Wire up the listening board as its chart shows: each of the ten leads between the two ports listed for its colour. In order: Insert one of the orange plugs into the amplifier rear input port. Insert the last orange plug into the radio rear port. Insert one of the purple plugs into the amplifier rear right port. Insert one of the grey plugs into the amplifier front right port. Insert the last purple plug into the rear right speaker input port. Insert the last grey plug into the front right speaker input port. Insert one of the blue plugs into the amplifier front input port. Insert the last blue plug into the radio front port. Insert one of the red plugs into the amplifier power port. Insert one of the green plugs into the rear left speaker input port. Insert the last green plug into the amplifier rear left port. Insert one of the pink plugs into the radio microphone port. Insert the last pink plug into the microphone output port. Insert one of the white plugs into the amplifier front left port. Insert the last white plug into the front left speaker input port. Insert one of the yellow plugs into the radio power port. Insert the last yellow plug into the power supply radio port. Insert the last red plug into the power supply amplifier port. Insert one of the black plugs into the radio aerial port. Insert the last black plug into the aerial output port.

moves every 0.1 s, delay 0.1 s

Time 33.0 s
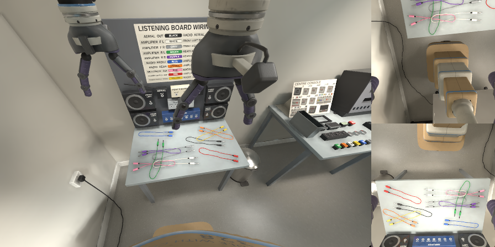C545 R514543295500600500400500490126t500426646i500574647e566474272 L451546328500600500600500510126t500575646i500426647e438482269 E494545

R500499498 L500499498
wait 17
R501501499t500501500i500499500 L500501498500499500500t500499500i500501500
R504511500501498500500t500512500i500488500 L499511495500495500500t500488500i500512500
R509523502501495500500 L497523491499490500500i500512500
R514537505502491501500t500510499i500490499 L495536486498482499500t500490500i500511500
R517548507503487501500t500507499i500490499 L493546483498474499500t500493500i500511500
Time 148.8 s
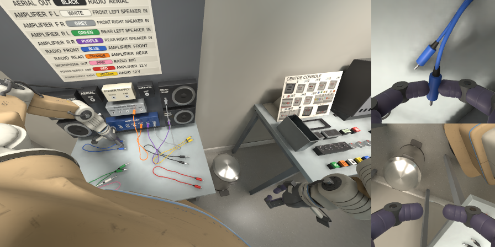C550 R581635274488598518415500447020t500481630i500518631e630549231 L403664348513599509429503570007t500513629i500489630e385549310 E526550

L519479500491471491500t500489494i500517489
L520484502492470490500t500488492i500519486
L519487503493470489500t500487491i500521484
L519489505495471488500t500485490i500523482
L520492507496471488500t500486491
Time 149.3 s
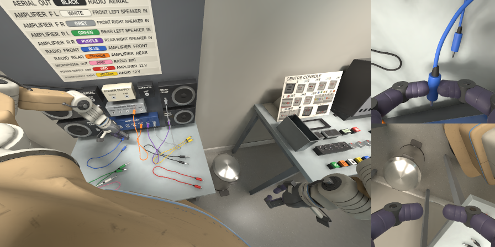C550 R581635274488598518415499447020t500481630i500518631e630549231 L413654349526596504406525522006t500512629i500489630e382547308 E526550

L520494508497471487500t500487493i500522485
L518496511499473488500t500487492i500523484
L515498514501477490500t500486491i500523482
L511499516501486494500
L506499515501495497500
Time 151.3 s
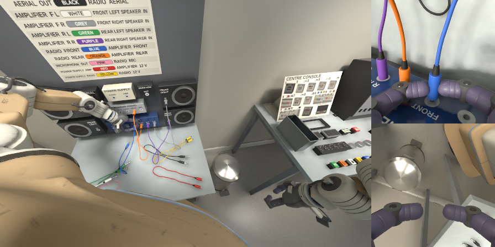C550 R581635274488598518415500447020t500481630i500518631e629549231 L424653366543588517416547472007t500513629i500489630e388551313 E526550

L498497508t500488493i500520485
Lt500486492i500522483
Lt500486491i500523482
L498498506
Li500523484
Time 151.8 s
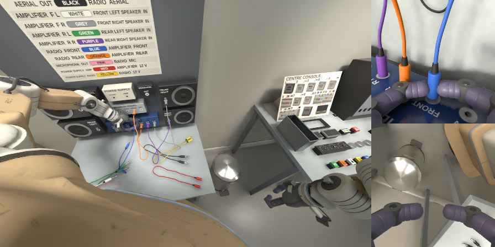C550 R581635274488598518415499447020t500481630i500518631e629549232 L424653368543588517416547472006t500512629i500489630e388551314 E526550

L498498505
L499498502
L499498500
L499498502500500500500
L499498504
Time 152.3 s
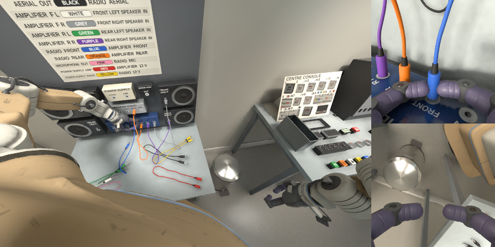C550 R581635274488598518415499447020t500481630i500518631e629549231 L424653367543588518416547472006t500512629i500489630e388551313 E526550

L498497506
L498497507
L498497509
L498497509
hold
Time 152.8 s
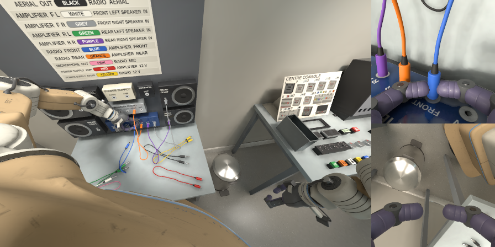C550 R581635274488598518415500447020t500481630i500518631e629549232 L424653368543588518416547472006t500512629i500489630e388551314 E526550

hold
hold
R500498500503496502500 L499498503t500487492i500521485
R500498499506490504500 L500498499t500494497i500511495
R501499498510485507500 Lt500501500i500500501
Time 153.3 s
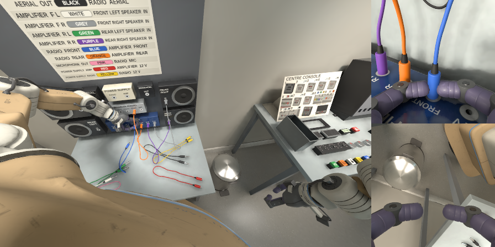C550 R581635274487597519416499445020t500481630i500518631e630549230 L424653368543588520416547472006t500512629i500489630e388551314 E526550

R502499498512483510500 L500497498t500503500i500498500
R503498498510485508500 L499493490t500504500i500496500
R502498499507490505500 L496488479499502501500t500499499i500500499
L488488469498506506500t500503500i500495500
R500498498501499502500 L480493464498511512500i500495500
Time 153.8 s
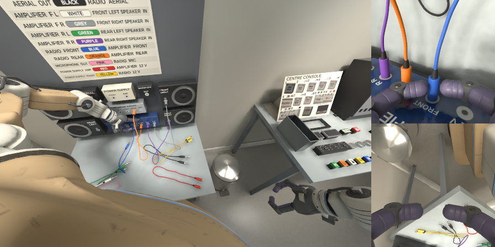C550 R581634274468590529433500425020t500481630i500518631e634551213 L423650363542589518415546473012t500515629i500487630e384548310 E526550

R501498499500500501500 L472504464499517519500t500504501
R501499499 L468516467499521524500
L473526475500521523500
L480533483502518520500
L490529491502512514500
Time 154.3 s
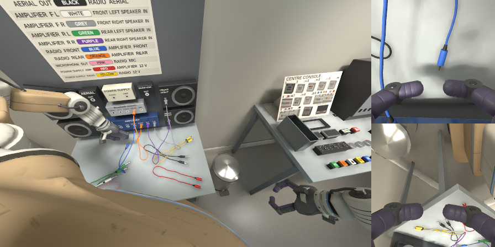C550 R581634274467590529434500425020t500481630i500518631e635551213 L408656347514599509401514501020t500519630i500482630e381546307 E526550

L497521496502507508500
L500511498
hold
hold
hold
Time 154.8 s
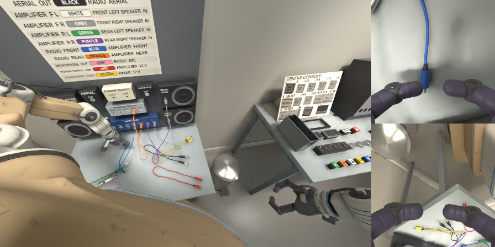C550 R581634274467590529434500425020t500481630i500518631e635551212 L405666344502599510401500514021t500519630i500482630e385551311 E526550

hold
hold
R501499498
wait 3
L501499500
L503499502500501500500 B500500503
L506498504500502500500 B500500507
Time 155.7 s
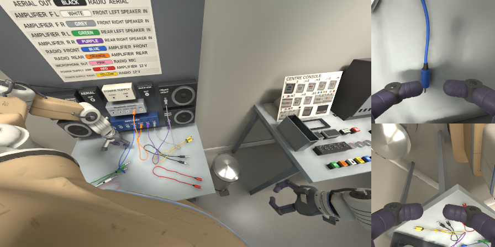C550 R582634274467590529434500425020t500481630i500518631e635551212 L406666345502599510401500514021t500519630i500482630e386551311 E526550

L510498506500502500500 B500500510
L513498508500503500500 B500500513
L514498509500503500500 B500500516
L516499510500504500500e514502512 B500500519
L517499511500504501500 B500500520
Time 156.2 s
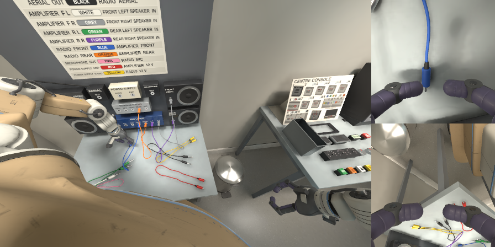C550 R582634274467590529434500425020t500481630i500518631e635551211 L412666349502599510402500519021t500519630i500482630e390553315 E526550

L518498512501504500500 B500500521
L520498511501504500500 B500500522
L519498511500504500500 B500500521
L518498510500504500500 B500500520
R501499499 L517499509500504500500 B500500519
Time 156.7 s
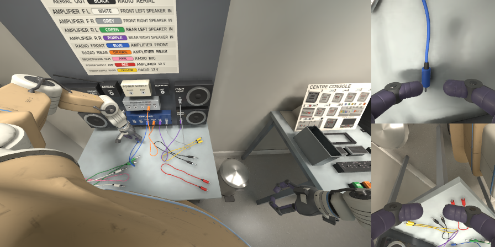C550 R582634274467590529434500425020t500481630i500518631e635551211 L422666356503599510404500527021t500519630i500482630e397554321 E526550

L515499507500503500500 B500500517
R500499499 L513498506500503500500 B500500515
L510498504 B500500511
L508498503501502500500 B500500508
B500500505
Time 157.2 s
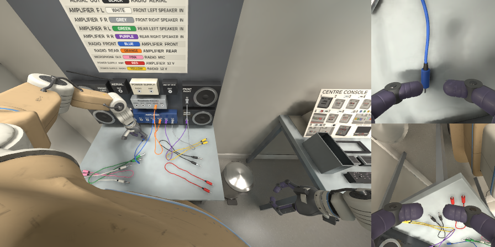C550 R582634274467590529434500425020t500481630i500518631e635551212 L429667360504599510405500532021t500519630i500482630e403556323 E526550

hold
hold
L508511504500505500500
L515523508500509500500
L511524506
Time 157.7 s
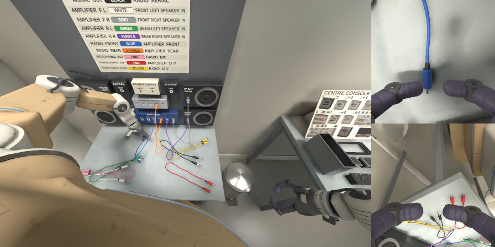C550 R582634274467590529434500425020t500481630i500518631e635551212 L432670362504599510407500538021t500519630i500482630e406558324 E526550

L503517501500502501500
L500508498
L499502498501500500500
hold
L500498499
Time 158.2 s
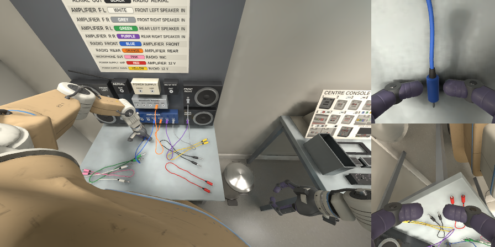C550 R582634273467590529434500425020t500481630i500518631e635551212 L433677363504599509409500541021t500519630i500482630e413564325 E526550

Lt500499500
L500501500t500497499i500504498
L500504500t500495500i500505500
hold
Li500503502
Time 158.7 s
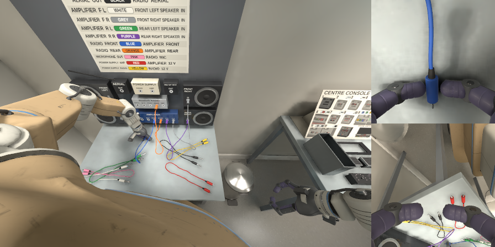C550 R582634274467590529434500425020t500481630i500518631e635551212 L433678363504599510409500541013t500515629i500485629e414565325 E526550

Lt500498501i500504501
Lt500503501
Lt500497498i500507496
Lt500491494i500515490
Lt500485491i500521485
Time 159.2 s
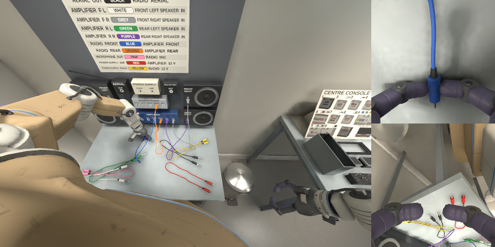C550 R582634274467590529434500425020t500481630i500518631e634551212 L433678363504599510409500541009t500514628i500489629e414565325 E526550

Lt500487492i500519487
Lt500486493i500520488
L500499498
L499495497
L497489497i500521487
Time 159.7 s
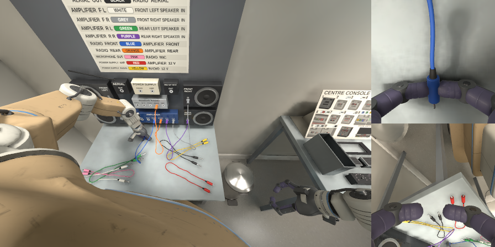C550 R582634274467590529434500425020t500481630i500518631e635551212 L433678363504599510409500541006t500512628i500489628e414565325 E526550

L493478496
L492472495
L494480496
hold
hold
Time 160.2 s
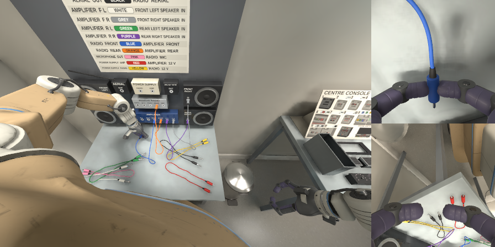C550 R582634274467590529434500425020t500481630i500518631e635551212 L430669362504599510409500541006t500512628i500489629e406558324 E526550

hold
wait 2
L499498499
L498499499
hold
hold
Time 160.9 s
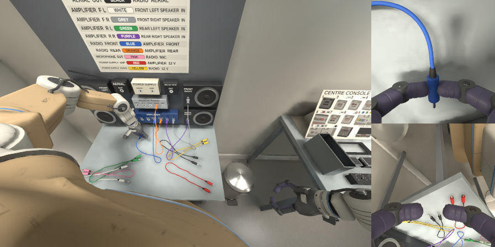C550 R582634274467590529434500425020t500481630i500518631e635551212 L430669362504599510409500541006t500512628i500489629e406558324 E526550

hold
L500486499500499499500
L501471499500498499500
L503457498499496498500
L506447498498494497500e485471498
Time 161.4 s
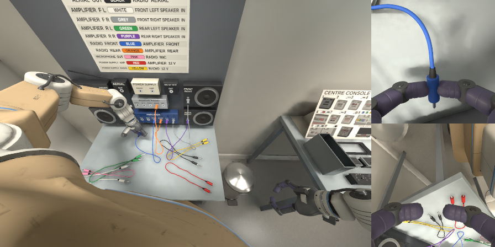C550 R582634273467590529434500425020t500481630i500518631e635551212 L430661361505599510408501539006t500512628i500489629e402554323 E526550

L510443499498491495500
L515442500497489494500
L522445502497487493500
L528449505497485493500
L531460510497485493500
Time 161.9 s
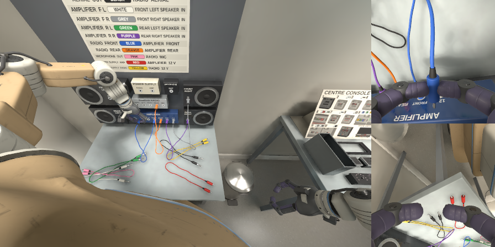C550 R582634274467590529434500425020t500481630i500518631e635550212 L439631362514599509403512519006t500512628i500489629e395541321 E526550

L531472516498487493500
L524486518499492495500
L515496515
L507500508
L502499501
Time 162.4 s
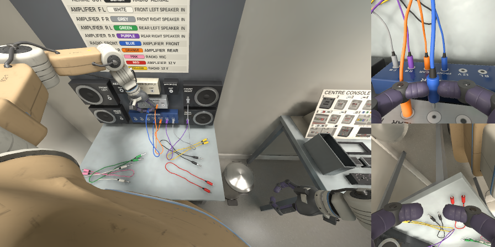C550 R582634273467590529434500425020t500481630i500518631e635550212 L451622371521597509402520503006t500512628i500489629e402538325 E526550

hold
hold
hold
L500499504
L500500508501499500500
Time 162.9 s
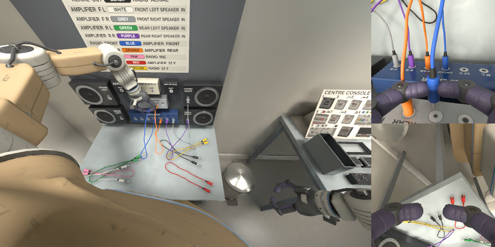C550 R582634273467590529434500425020t500481630i500518631e635550212 L451622371521597509402520504006t500512628i500489629e402538326 E526550

L500500509
L500499508
L500498508
L500499507
L500499507
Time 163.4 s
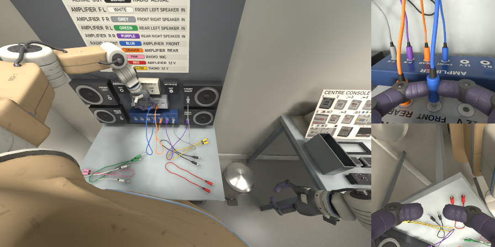C550 R582634274467590529434500425020t500481630i500518631e635550212 L451622376521597510402521503006t500512628i500489629e406538328 E526550

L500498508
L500498508
L500499510
hold
hold
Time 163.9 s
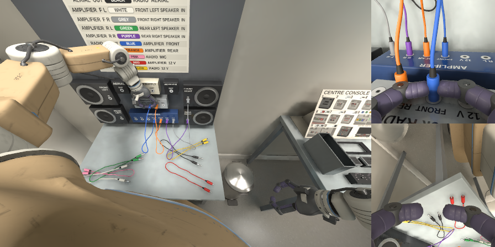C550 R582634274467590529434500425020t500481630i500518631e635551213 L451622380521597510402520503006t500512628i500489629e409538330 E526550

hold
hold
L500499502t500489493i500519488
L500499500t500495497i500509495
L499499499t500501500i500499500
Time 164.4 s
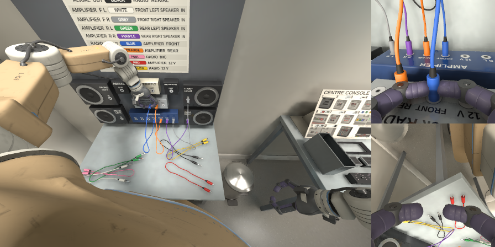C550 R582634274467590529434500425020t500481630i500518631e635551213 L451622379521597510402520503006t500512629i500489629e409538330 E526550

L499497498t500503500i500497500
L498492490i500497500
L498486479499502501500t500500499i500500499e488491495
L502482467500510501500t500503500i500496500e484489493
L510482458500519502500t500504501i500496501
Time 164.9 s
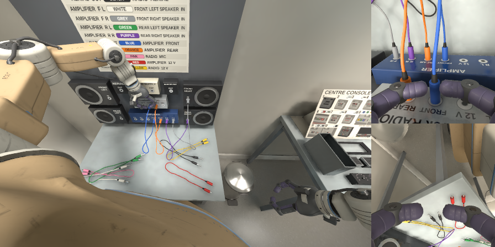C551 R581634273467590529434500425020t500481630i500518631e635550212 L451618373520597510402520506012t500515628i500487629e404536327 E526550

L522485454501525502500i500496501
L532489453501528503500i500497501
L539494454501529503500
L542499454501530502500
L543505454501530502500e533499515
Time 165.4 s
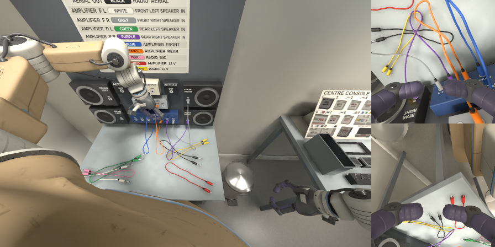C550 R582635274467590529434500425020t500481630i500518631e635551212 L466614349518598503416514552021t500519630i500482630e404534327 E526550

L542510458502528501500e538500515
L543514459502527501500
L542518461502527501500
L542523461502527500500
L540525463502526500500
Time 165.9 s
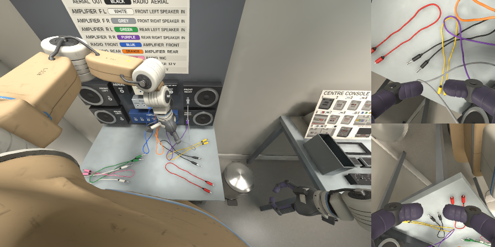C550 R581635274467590529434500425020t500481630i500518631e634551212 L489622327516599498454509588021t500519630i500482630e426536334 E526550

L539528465502525500500
L538530467503524499500
L536534468503524499500e548522490
L534536470502524498500e544523486
L532540472502524498500
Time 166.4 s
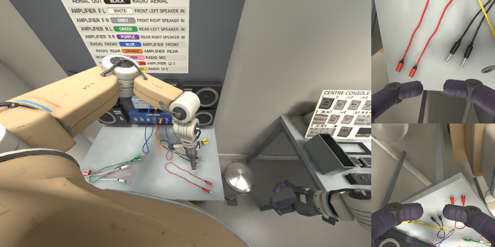C550 R581635273467590529434500425020t500481630i500518631e634551212 L511640308514599495500505600021t500519630i500482630e454547332 E526550

L529542475503523498500
L524542479503521498500
L519539484502519498500
L511531491502515497500
L504521496502510498500
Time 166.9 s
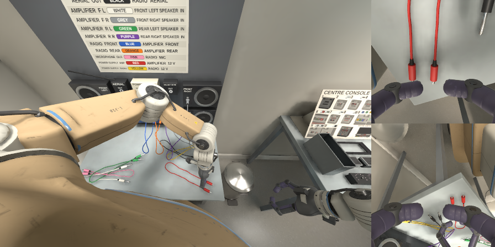C550 R581635274467590529434500425020t500481630i500518631e634551212 L525662296513599492540502592021t500519630i500482630e473562320 E526550

L500511499501506499500
hold
hold
hold
hold
hold
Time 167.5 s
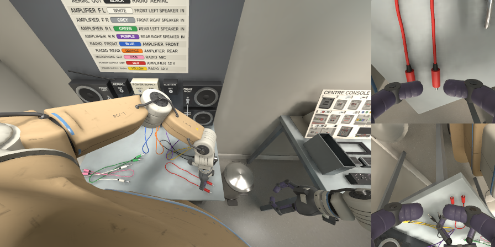C550 R581635274467590529434500425020t500481630i500518631e634551212 L526667296514599493547500588021t500519630i500482630e475565318 E526550

L499499501
L498499501
hold
hold
hold
L497511502500499500500
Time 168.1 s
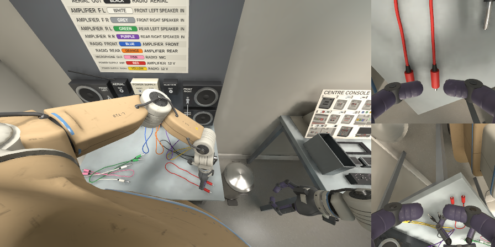C550 R581635274467590529434500425020t500481630i500518631e634551212 L525667296514599493546500589021t500519630i500482630e475565318 E526550

L496523504
L496523502500499499500
L499516499
L507509495
L514504492t500499500
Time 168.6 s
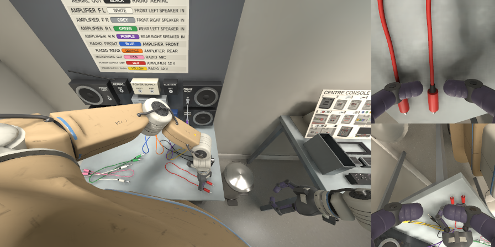C550 R581634274467590529434500425020t500481630i500518631e634551212 L525677297514599492545500589021t500519630i500482630e474571314 E526550

L510503494t500497500i500503499
L503504497t500495498i500507497
Lt500493497i500510496
Lt500491495i500514493
Lt500488494i500519490
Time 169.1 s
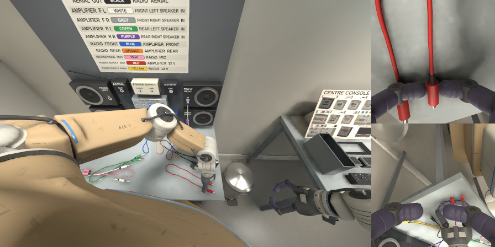C550 R581635274467590529434500425020t500481630i500518631e634551213 L529678295514599492546501589009t500513627i500487627e479573311 E526550

Lt500489494i500517491
Lt500487493i500519490
Lt500487492
Lt500486492i500520489
L499500499i500521488
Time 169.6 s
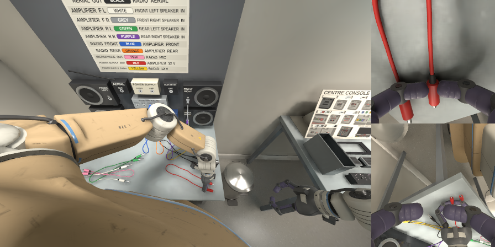C550 R581635274467590529434500425020t500481630i500518631e634551212 L529678295514599492546501589007t500512628i500488628e479573311 E526550

L499495499
L499486499
L498475499t500488492i500520487
L499475499t500491494i500515491e501483510
L498488500t500492494i500514491
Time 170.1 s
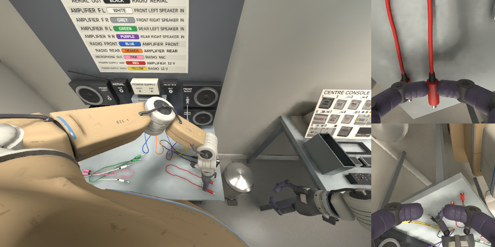C550 R581634274467590529434500425020t500481630i500518631e634551212 L529670295515599493545499589007t500511629i500488629e477567315 E526550

Lt500492495i500513492
Lt500495497i500509495
hold
L493494500500496501500i500509494
L483487501500489501500
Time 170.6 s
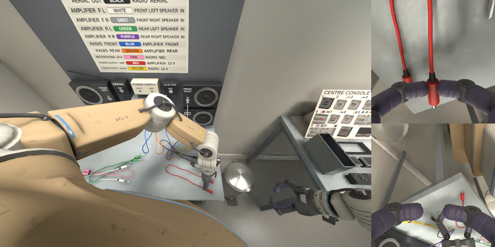C550 R581635274467590529434500425020t500481630i500518631e634551212 L529669295514599493544500590007t500512629i500488629e477567315 E526550

L469479502500479501500
L455471503500469501500t500494496i500511493
L448469503500463501500t500492495i500513492
L446473503500461502500t500491494i500515490e465492517
L448480501499462502500t500489493i500517488e469494512
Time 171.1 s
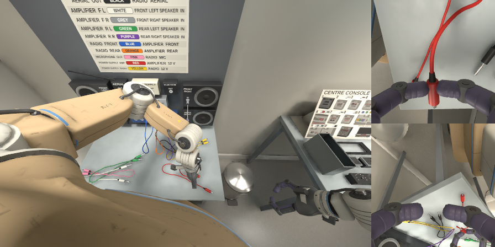C550 R581634274467590529434500425020t500481630i500518631e634551212 L508656297515599501494500600007t500511629i500488629e461564325 E526550

L451486500499462501500t500488492i500519486e470498509
L452492500499460500500t500487491i500521484e472499506
L455497500498461500500e477493506
L454499500498460500500t500485491i500523484e473495506
L454501502498460499500e463501502
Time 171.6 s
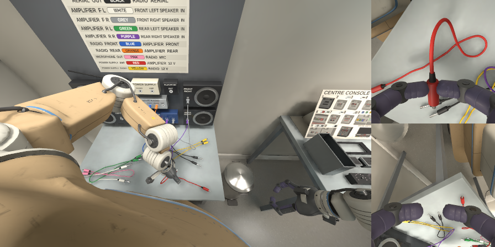C550 R581634274467590529434500425020t500481630i500518631e634551212 L482650298512599509428502569006t500511629i500488629e445561330 E526550

L451502504498464497500e441504497
L443503508498467496500e411501487
L443503511497475494500t500487492i500522485e391490469
L450500515497485491500t500487491i500523483e393476452
L456498519499490489500t500486490i500524482e413468445
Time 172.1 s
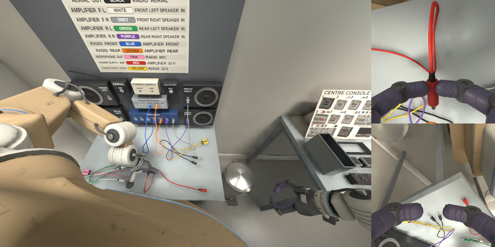C550 R582634274467590529434500425020t500481630i500518631e635551212 L455652301513599510402511517006t500511629i500488630e407560324 E526550

L456497528499492485500
L455496537499494482500
L460495549500496485500
L472495556501499492500
L486498560501500499500t500488492i500521485
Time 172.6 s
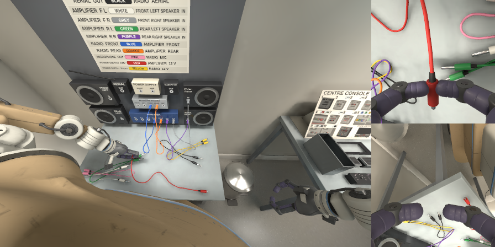C550 R582635274467590529434500425020t500481630i500518631e635551213 L433651322535593511406535504006t500510629i500488630e375544299 E526550

L501500560501500504500t500492495i500516489
L511501560500500505500t500494496i500513491
L517501558500500504500t500492495i500516489
L519501556t500490494i500518487e537512535
L519501549t500488493i500520486e538509531
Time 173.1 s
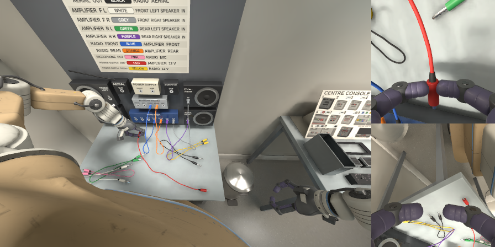C550 R582635274467590529434500425020t500481630i500518631e635551212 L435652355531594510405531504006t500511629i500489630e386549312 E526550

L516500540t500487492i500522484e534508524
L511500526t500486491i500523482e526506516
L507499514
L502498504t500488493i500521485
Lt500492495i500516489
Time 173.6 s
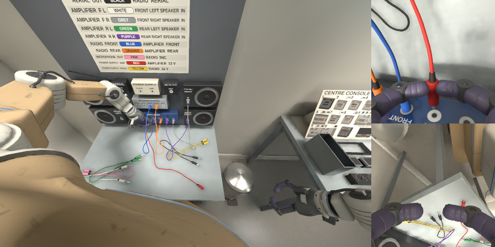C550 R582635273467590529434500425020t500481630i500518631e635551212 L441653371530595510405530504006t500511629i500489630e400553322 E526550

Lt500495497i500512492
hold
hold
hold
L501499498
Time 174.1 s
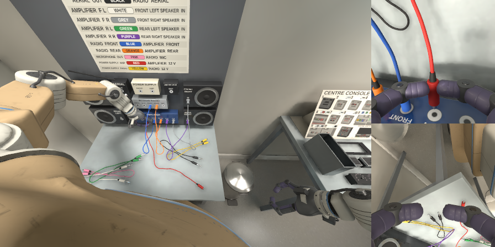C550 R582635273467590529434500425020t500481630i500518631e635551212 L441653371530595511405530504006t500512629i500489630e401553323 E526550

hold
hold
L500498498
L500498499
L500498504498501500500
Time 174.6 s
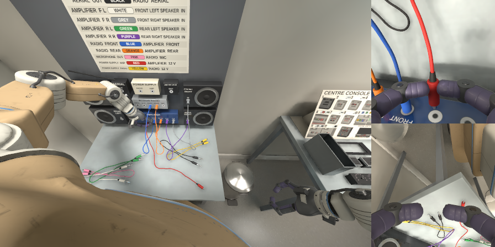C550 R582635274467590529434500425020t500481630i500518631e635551212 L441653371530595511405530504006t500512629i500489630e400553323 E526550

L500498507495501500500
L501498508
L501498508
L501497508
L500497507
